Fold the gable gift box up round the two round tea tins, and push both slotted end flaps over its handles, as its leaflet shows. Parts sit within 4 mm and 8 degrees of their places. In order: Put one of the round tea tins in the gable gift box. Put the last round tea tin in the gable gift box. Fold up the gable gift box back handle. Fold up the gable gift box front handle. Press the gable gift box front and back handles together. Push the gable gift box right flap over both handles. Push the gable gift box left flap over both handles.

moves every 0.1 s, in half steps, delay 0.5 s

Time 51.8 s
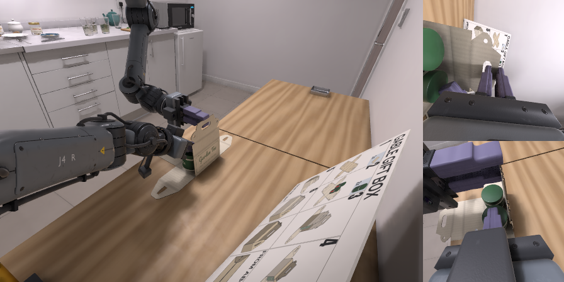C534 R490596376547558567582500443000e450525261 L497576379582500443500400500013e435521469

hold
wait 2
L500500500
hold
hold
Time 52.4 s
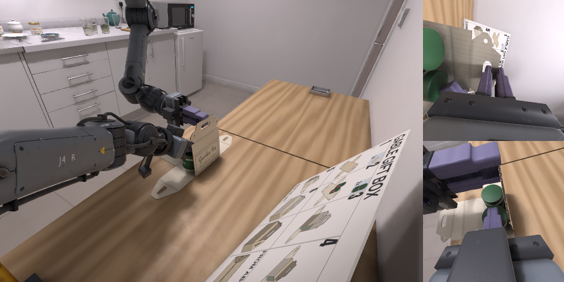C534 R490596376547558567582500443000e450525261 L497576379582500443500400501024e435521469

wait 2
L496500503500500500504
L493500505500500500506
L486500510502500502500
L479500518502500502514
L470504525503500504500
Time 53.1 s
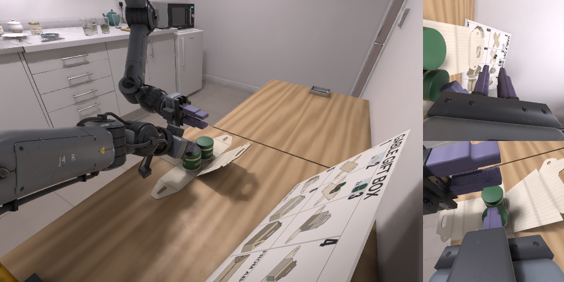C534 R490596376547558567582500443000e450525261 L497576379582500443500400500021e435521469

L464506530503500504509
L460506531503500504500e487488520
L460506531503500504508
L462506531503498504500
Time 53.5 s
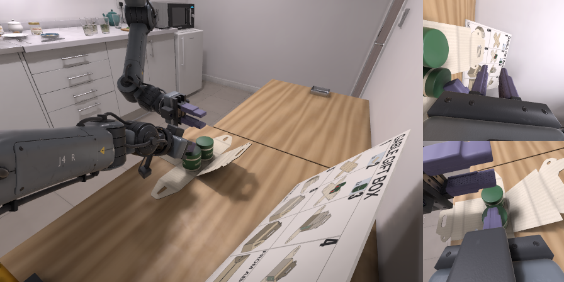C534 R490596376547558567582500443000e450525261 L493576382582502443501400499035e433520471

L460510531503500506508
L460510531
L465510532503500504508
L465512532503498504500
